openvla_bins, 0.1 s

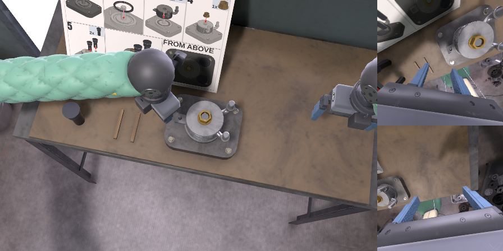R 330 -13 865, 0 29 96, 98 19 -6, 106. L -70 -39 950, 0 28 96, 64 73 -22, 54. Camera 1047, 1 -29 -96

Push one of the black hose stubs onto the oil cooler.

128 128 128 128 128 128 245 110 128 130 128 128 128 128
